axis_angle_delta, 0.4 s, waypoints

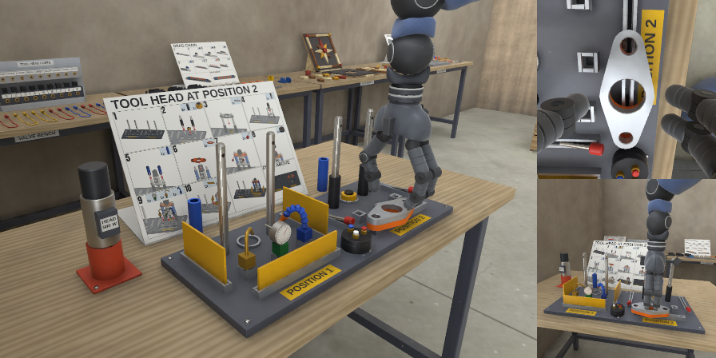R 708 -317 893, 0 0 -100, -99 -15 0, 70, tips 0 -47 176, 15 45 178, -15 45 178. Base. Camera 180 291 1213, 80 -48 -36, -51 -86 0

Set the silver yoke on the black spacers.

position: 0.1 0.1 -3.4; rotation: -0.15 -0.99 -0.06 0.4; gripper: 7.0; thumb: 0.0 0.0 0.0; index: 0.0 0.0 0.0; middle: 0.0 0.0 0.0
base: 0.0 0.0 0.0
